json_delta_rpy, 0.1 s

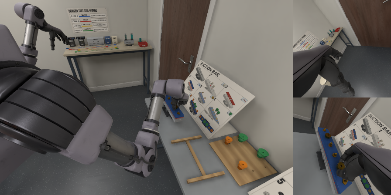R 551 -364 103, 0 1 -100, 97 -23 0, 18, tips 15 30 124, 22 64 125, 5 62 124, -11 40 59, -27 38 54. L 592 425 346, 0 0 -100, -100 0 0, 96, tips 15 12 123, 26 -105 124, 5 -106 125, -16 -106 122, -40 -102 103. Base. Camera -51 -409 623, 74 27 -62, 35 -94 1

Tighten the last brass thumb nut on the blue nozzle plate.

{"right": {"position": {"x": 0.4, "y": -0.6, "z": -0.1}, "rotation": {"roll": 0.1, "pitch": -0.1, "yaw": -12.0}, "grip": 0.03, "thumb": {"thumb_x": 0.1, "thumb_y": -1.2, "thumb_z": 0.5}, "middle": {"middle_x": 0.0, "middle_y": 1.8, "middle_z": 0.6}, "ring": {"ring_x": 0.0, "ring_y": 0.6, "ring_z": -1.0}, "little": {"little_x": -0.1, "little_y": 0.6, "little_z": -1.3}}}
